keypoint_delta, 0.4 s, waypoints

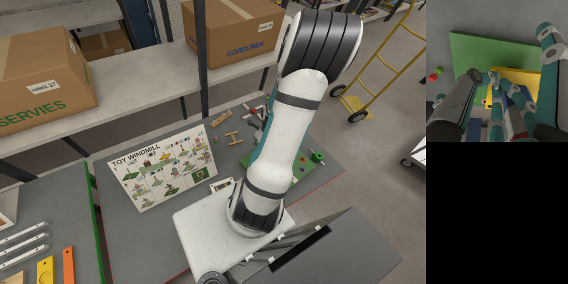R 254 761 470, 10 100 -1, 98 -10 -16, 7, tips 0 -11 146, 90 -29 145, 7 9 147, -7 10 147, -100 -32 140. Base. Camera 888, 0 83 55, 100 0 0

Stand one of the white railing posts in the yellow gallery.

R500502500507500498493501500t500508495i501499500m495494496r505494496l500500500 B500500500
